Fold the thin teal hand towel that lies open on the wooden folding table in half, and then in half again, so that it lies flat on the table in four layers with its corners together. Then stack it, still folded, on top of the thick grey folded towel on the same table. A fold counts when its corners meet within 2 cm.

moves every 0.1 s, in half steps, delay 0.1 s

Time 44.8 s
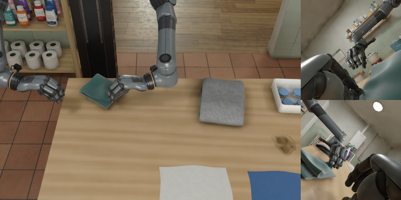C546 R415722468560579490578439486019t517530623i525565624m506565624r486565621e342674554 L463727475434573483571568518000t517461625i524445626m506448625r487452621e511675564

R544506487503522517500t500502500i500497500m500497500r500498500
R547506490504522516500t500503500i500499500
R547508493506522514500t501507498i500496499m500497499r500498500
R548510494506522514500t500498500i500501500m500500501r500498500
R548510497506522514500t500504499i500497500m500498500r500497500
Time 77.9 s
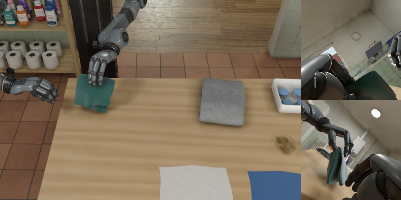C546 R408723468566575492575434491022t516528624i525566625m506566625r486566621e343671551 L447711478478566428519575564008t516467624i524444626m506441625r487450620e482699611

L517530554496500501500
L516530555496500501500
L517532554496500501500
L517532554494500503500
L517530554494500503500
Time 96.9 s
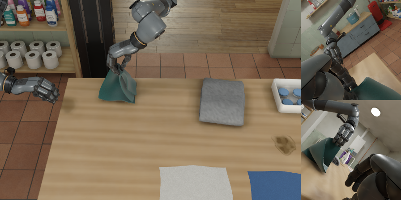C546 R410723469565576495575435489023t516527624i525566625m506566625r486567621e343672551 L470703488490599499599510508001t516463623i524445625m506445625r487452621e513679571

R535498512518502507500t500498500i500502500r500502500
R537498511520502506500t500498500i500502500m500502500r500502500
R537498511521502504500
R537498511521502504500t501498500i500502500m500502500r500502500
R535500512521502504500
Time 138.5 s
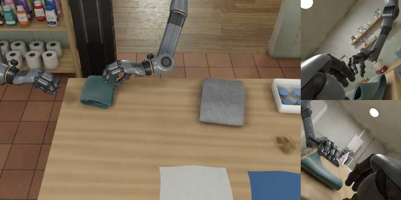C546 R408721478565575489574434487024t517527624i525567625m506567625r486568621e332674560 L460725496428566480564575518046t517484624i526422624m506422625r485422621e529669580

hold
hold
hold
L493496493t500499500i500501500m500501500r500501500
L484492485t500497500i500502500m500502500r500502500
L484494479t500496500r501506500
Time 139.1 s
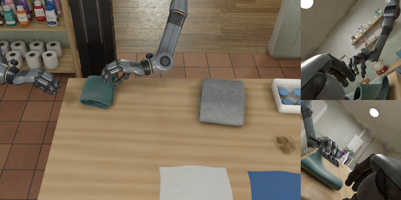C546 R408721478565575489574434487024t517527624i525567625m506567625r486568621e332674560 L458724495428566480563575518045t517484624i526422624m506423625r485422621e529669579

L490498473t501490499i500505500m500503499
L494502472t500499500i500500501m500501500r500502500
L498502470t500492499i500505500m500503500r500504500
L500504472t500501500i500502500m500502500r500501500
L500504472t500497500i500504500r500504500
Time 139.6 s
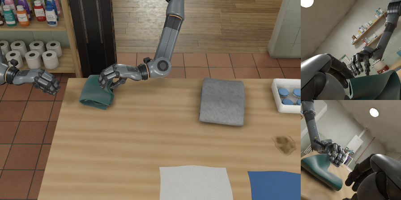C546 R408721478565575489574434487024t517527624i525567625m506567625r486568621e332674560 L456724487428566480563575518033t517476623i526427625m506426625r485429621e525670573

L498502473t501489498i499507499m500504499r500504500
L500504475t500501500i500501500m500501500r500501500
L498502484t500493499i500505499m500503500r500503500
L500500494t499506501i500498500m500501500r500498500
Lm500501500
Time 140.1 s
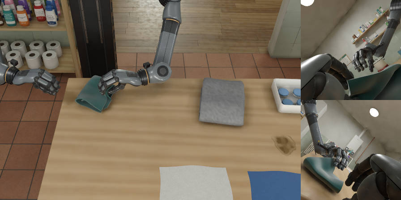C546 R408721478565575489574434487024t517527624i525567625m506567625r486568621e332674560 L456725481428566480563575518023t517471622i525433624m506430624r486432621e520671567

hold
hold
hold
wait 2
L504508504t500502500i500498500m500498500r500498500
L511514508t500503500i500497500m500497500r500497500
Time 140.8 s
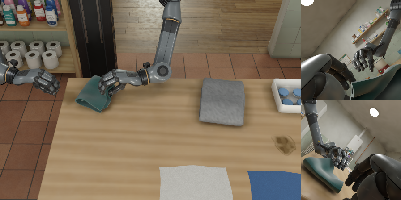C546 R408721478565575489574434487024t517527624i525567625m506567625r486568621e332674560 L456725481428566480564575518030t517476623i526430624m506430624r485430621e520671567

L517514508
L524510504t500503500i500497500m500497500r500497500
L535506498
L544500490t500503500r500498500
L541494467503500491500
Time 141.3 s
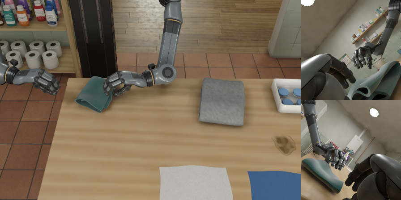C546 R408721478565575489574434487024t517527624i525567625m506567625r486568621e332674560 L462728483428566480563575518038t517480623i526426624m506426624r485426621e520671568

L531490446504500484500
L509486431506498480500
L491484427507494479500
L478484437504492482500
L476488454501492487500
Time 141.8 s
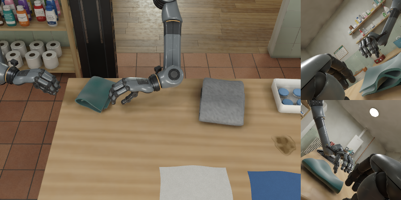C546 R408721478565575489574434487024t517527624i525567625m506567625r486568621e332674560 L468725468438576482573565522040t517482623i526425624m506425624r485425621e513666556

L486494475
L496498493
hold
hold
R510494510501510504500t500501500i500499500m500499500r500499500 L500500500
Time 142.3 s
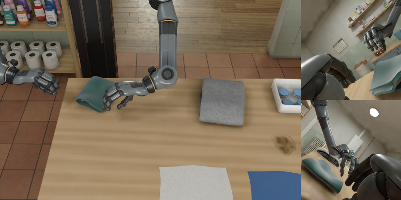C546 R408721478565575489574434487024t517527624i525567625m506567625r486568621e332674560 L465724461443579480575561525040t517482623i526425624m506425624r485425621e509665552

R519488521501520507500r500498500e469510543
R526484531503528508500t500506499i500497500m500499500
R529480534504532510500t500502500m500498500r500498500
R531478534503532511500t500504499i500497499
R534478534504532510500t500501500i500498500m500498500r500498500
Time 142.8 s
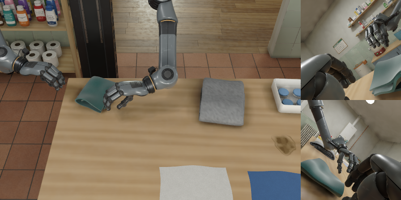C546 R413718483556580479574440471018t517530623i525565625m506566625r486565621e323675570 L465724461442579480575561525040t517482623i526425624m506425624r485425621e509665552

R536478535506534508500t500503500i500498500r500498500
R534478531506534508500t501506498i500496499m500498499r500498500 Li500499500m500499500
R536484527504534507500t500501500i500499500m500499500 L501500504
R534492520506534506500m500498500r500499500 L504502507r500499500
R533498515507534504500t500500501i500499500m500499500r500499500 L506502508500500503500
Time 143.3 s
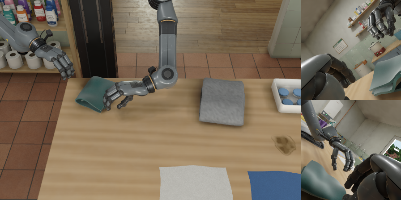C546 R422713492541585467565448445010t517535622i525561624m506563624r486563621e314662566 L465724462443579480575561525041t517482623i526425624m506425624r485425621e509665552

R534500514509534506500t500499500i500499500m500498500r500499500 L504500510t500501500i500499500
R535502515509534506500t500502500i500498500m500499500r500499500 L504500510
R535502515509534506500t500499500i500500501m500499500r500499500e545514466 L501500510499500501500m500499500r500499500
R535502515507534504500t500503500i500499500r500499500e552522470 L503502508500500503500
R537502514509534503500t500499500r500499500 L504502510500500503500t500501500i500499500
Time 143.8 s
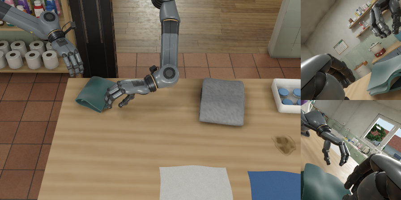C546 R430713496526589464546455423010t517534623i525560625m506561624r486561621e322657553 L466724464441578480574562525042t516482623i526424624m506424624r485424621e512665555

R540502514509534503500m500499500r500499500 L504502510
R540502514509534503500t500499500m500498500r500499500 L504500510499500501500m500499500r500499500
R538500512508534500500t500503500i500498500m500499500 L504500510
R537502511508534500500t500501500i500500501e573534491 L503500511500500503500
R540506505507534499500t500503499i500498499m500499499 L502502516499500504500
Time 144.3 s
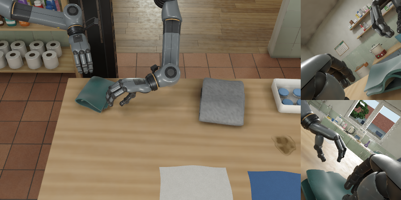C546 R440714500513593465519463409008t517534623i525559624m506559624r486560621e339667549 L467725467440577479573564525044t516483623i526423624m506423624r485423621e514666557

R544512498506534500500t500499500i500501500m500499500 L500504520499500504500
R544516495504536499500m500500501 L499504521499500504500
R545516494503536497500 L499502524
R544516493503534497500 L497502525500500503500
R541518493503532497500 L496502524499500504500
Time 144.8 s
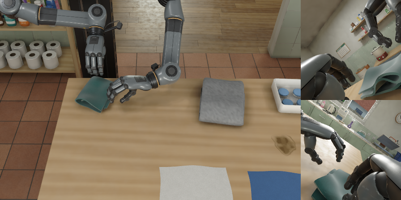C546 R451717500503595468487468406008t517535623i525559625m506559625r486560621e363675550 L467725472438575478571566524044t516483623i526423624m506423624r485422621e519667562

R531520494501526499500 L495502523
R524522496501518499500 L492502520500502503500e513496513
R514526500e528498505 L489502517
R504526501500502500500 L486500514
R500524503 L487500510
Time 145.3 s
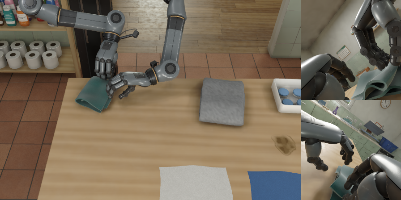C546 R459723499498595470467471410008t517535623i525559625m506559625r486560621e380677554 L465726478435573478569568523044t516483623i526423624m506423624r485422621e522667566

R501518507 L493500504
R503516508e503500500 L496500501
R504514507e501496496
R501508504e501498496
hold
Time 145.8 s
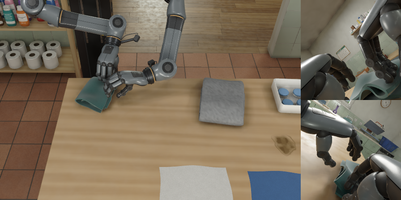C546 R460729501497595470467471410008t517535623i525559625m506559625r486560621e381677554 L463726479435573478569568523044t516483623i526423624m506423624r485422621e523667567

L499498501
hold
hold
hold
R500502500
R500506500
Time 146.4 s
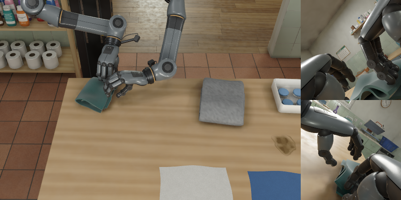C546 R460729501497595470467471410008t517535623i525559625m506559625r486560621e381677554 L463726479435573478569568523044t516483623i526423624m506423624r485422621e523667568

R500506500
R500506500
R500506500m500500499
hold
hold
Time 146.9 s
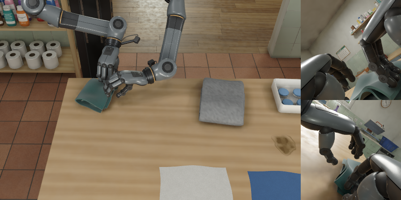C546 R460730501497595470467470410008t517535623i525560625m506560624r486560621e381677555 L463726479435573478569568523044t516483623i526423624m506423624r485422621e523667568

hold
R500504500r500499500 L486500500
Rm500499500 L472500503
L468502504
R499504501 L469502506
L473502507
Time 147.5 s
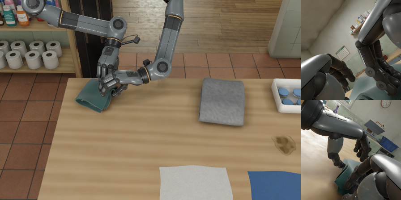C546 R460731501497595470468470410008t517535623i525560625m506560624r486559621e381677555 L457726480435573478569568523044t516483623i526423624m506423624r485422621e523668568

R500504500 L476500507
Ri500499499 L480502500
L486504492
R500506500 L489504483500498500500
L489504480500496500500
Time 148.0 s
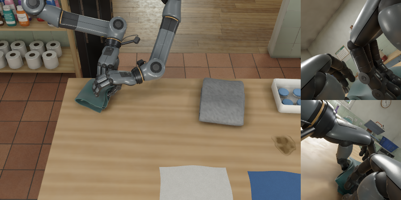C546 R460731501497595469468470410008t517535623i525559624m506560624r486559621e381677555 L452727480435573478569568523044t516483623i526423624m506423624r485422621e521669567

Ri500500501m500499501 L490502479500496500500
L489500477500496500500t500501500
L489500475500494500500
Rm500498500r500500499 L490500476500494500500t500501501
L490500476500494500500
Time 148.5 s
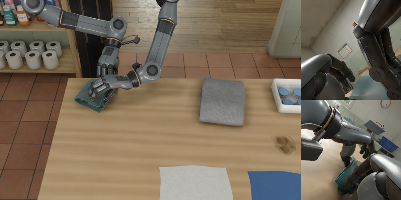C546 R460731501497595469468470410008t517535623i525559625m506560625r486559621e381677555 L449727473436573475568568527045t517484623i526423624m506423624r485422621e517670564

Rr500501500 L489500475500494500500
L490500473
Rr500500501 L489502475500496500500
Rm500498499 L490502476500494500500
L490502476500492500500
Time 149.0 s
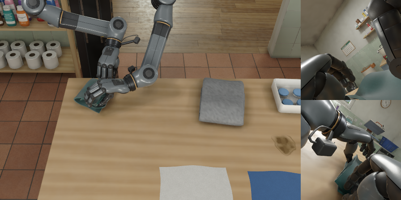C546 R460731501497595469468470410008t517535623i525559625m506559625r486559621e381677555 L446727467437573473567568530045t517484624i526423624m506423624r485422621e512671560

L490504476499492499500t499500499
L489504475497492500500
L489504475499492501500
Ri500501500 L489502475500492500500
L487500468500490500500
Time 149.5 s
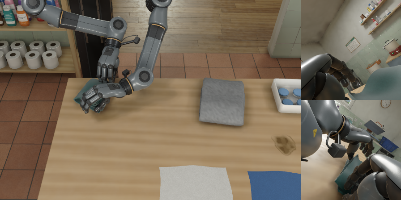C546 R460731501497595469468470410008t517535623i525559625m506559624r486559621e381677555 L443728460440573468564568534045t516484623i526423624m506423624r485422621e507672558

Ri500501499 L484498459500490500500
L491496455501490499500
L501492453501492496500
L515488459503498494500
Ri500500501r500501499 L524486467504502493500
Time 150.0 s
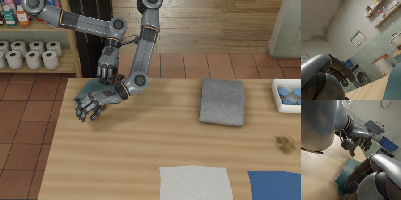C546 R460731501497595469468470410008t517535623i525560624m506559624r486559621e381677555 L442726449443574464563567540045t516484623i526423624m506423624r485422621e498671551

Rm500499500 L518490481
hold
hold
R500506500r500500501
R500504500 L503500500
R499488501 L507496501
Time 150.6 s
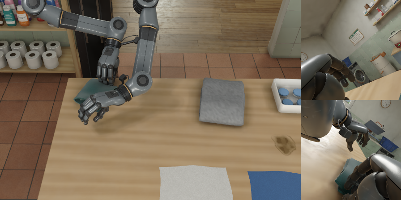C546 R460731501497595469468470410008t517535623i525559625m506559624r486560621e381677555 L445725445445576466565565540045t516484623i526423624m506423624r485422621e494668547

R497472503t500499500m500499500r500501500 L511492503i500499500m500499500r500499500
R492464503499494499500r500501500 L514490506501502499500
R482464504497488500500t500498500i500502500m500503500r500502500 L517488508501504499500t500502500i500497500m500497500r500497500
R465470507497480503500r500501500 L517488508501508496500m500498500
R452478509494472503500t500497500i500503500m500504500r500502500e416486479 L518490507503510494500t500503500i500497500m500498500
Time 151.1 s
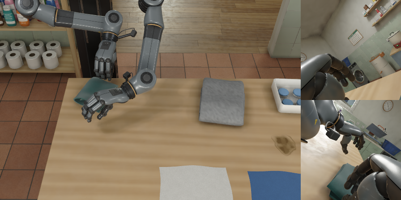C546 R457723502499595468473469409010t517533623i525560625m506560624r486561621e376677553 L449722447445577468566564539048t516485623i526421624m506421624r485421621e499667548

R445482510493466504500r500502500 L520490508503512494500t501503500i500497500m500497500r500497500
R443482509494464503500t500497500i500503500m500503500r500503500 L521490510503514494500
R442482510493464501500 L523488511504514493500t500504500i500497500m500497500r500496500
R445482510493464501500t500497500i500503500m500502500r500502500e400462496 L520488511504512493500t500502500r500498500
R446488506493464501500e405454499 L520490511503510494500t500504500i500497500m500497500r500497500
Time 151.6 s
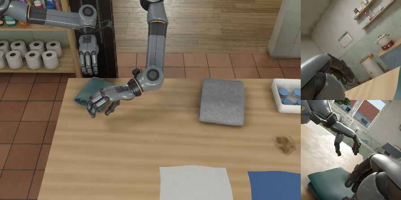C546 R442718504508593463505463407018t517530623i525564625m506564624r486564621e350672549 L455720449447581477575558533056t517489623i527417624m506417624r484416621e500662546

R448496502492466500500m500502500r500502500e412454509 L517492511501510496500t500502500m500498500r500499500
R449504498490464499500e418454518 L516494507501508496500t500504500i500497500m500497500r500497500
R450508496490464499500t500499500i500501500e425454522 L511496508503508494500t500502500r500498500
R449510495490464496500m500501500e431456525 L513496510503506494500t500503500i500497500m500497500r500497500
R450510493490466496500t500499500i500501500m500501500r500501500 L513494510501506496500
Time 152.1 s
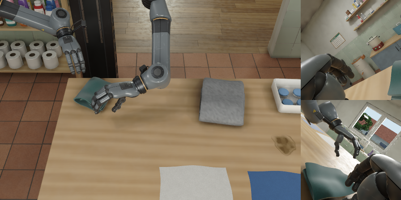C546 R429717504522589460535454418022t517528623i525566625m506566624r486566621e326659552 L459718452449584483580554528064t517493623i527413624m506413624r484413621e501659545

R450508493490466496500 L513494510501506496500t500503500i500497500m500497500r500497500
R452508492491464494500t500498500i500501500m500501500r500501500 L514494508501506496500t500502500i500499500m500498500r500498500
R456510493494468494500r500501500e462482536 L511496508501506496500t500503500i500497500m500497500r500497500
R460510495494472494500e473486527 L510496507501506496500
R465508493496476496500i500501500m500501500r500501500e483480511 L509496506t500503500i500497500m500497500r500497500
